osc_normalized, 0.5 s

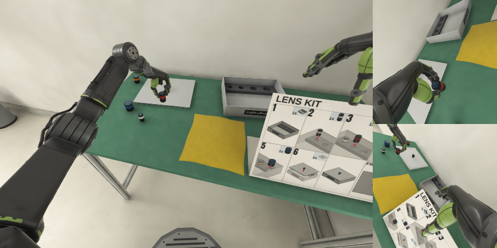R 396 -350 338, 1 1 -100, 97 25 1, 96, tips 15 -12 123, 21 106 124, 4 106 125, -13 107 122, -28 104 102. L 662 89 135, 0 0 -100, -63 78 0, 22, tips 15 -27 124, 24 -65 126, 6 -65 125, -10 -43 56, -22 -42 51. Base. Camera 103 -4 529, 68 -2 -73, -3 -100 0

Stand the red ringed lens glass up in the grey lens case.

[-0.013, 0.020, 0.010, -0.004, -0.003, 0.000, -1.00, 0.000, 0.000, 0.000, 0.000, 0.000, 0.000, 0.000, 0.000, 0.000, 0.000, 0.000, 0.000, 0.000, 0.000, 0.000, -0.012, 0.016, 0.006, -0.003, -0.002, 0.000, 0.85, 0.000, 0.000, 0.000, 0.000, 0.000, 0.000, 0.000, 0.000, 0.000, 0.000, 0.000, 0.000, 0.000, 0.000, 0.000, 0.149, -0.146, -0.046]
